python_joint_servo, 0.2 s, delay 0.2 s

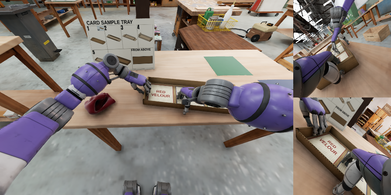R joints 87 59 -77 129 37 -73 67, 462 -165 859, -3 0 -100, 99 10 -3, 80, tips 15 -1 124, 21 94 126, 3 94 125, -13 95 122. L joints 78 27 -46 76 96 -78 -66, 530 41 857, -3 -23 -97, 10 97 -24, 2, tips 18 -54 116, 22 -72 127, 3 -71 128, -16 -72 122. Torso joints 400. Base. Camera 171 4 1273, 62 3 -78, 4 -100 0
right.servo_j([1.523, 1.035, -1.337, 2.248, 0.648, -1.280, 1.172])
right.gripper.move(0.080)
right.move_thumb(0.015, -0.001, 0.124)
right.move_index(0.021, 0.094, 0.126)
right.move_middle(0.003, 0.094, 0.125)
right.move_ring(-0.013, 0.095, 0.122)
left.servo_j([1.370, 0.469, -0.805, 1.319, 1.669, -1.355, -1.148])
left.gripper.move(0.002)
left.move_thumb(0.018, -0.054, 0.116)
left.move_index(0.022, -0.072, 0.127)
left.move_middle(0.003, -0.071, 0.128)
left.move_ring(-0.016, -0.072, 0.122)
torso.move(0.400)
base.move(0.000, 0.000, 0.000)

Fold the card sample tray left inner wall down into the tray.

right.servo_j([1.518, 1.031, -1.345, 2.224, 0.674, -1.285, 1.165])
right.gripper.move(0.079)
right.move_middle(0.002, 0.092, 0.127)
left.servo_j([1.373, 0.472, -0.797, 1.328, 1.671, -1.348, -1.137])
left.gripper.move(0.000)
left.move_thumb(0.021, -0.072, 0.105)
left.move_index(0.021, -0.065, 0.127)
left.move_middle(0.004, -0.061, 0.126)
left.move_ring(-0.013, -0.065, 0.124)
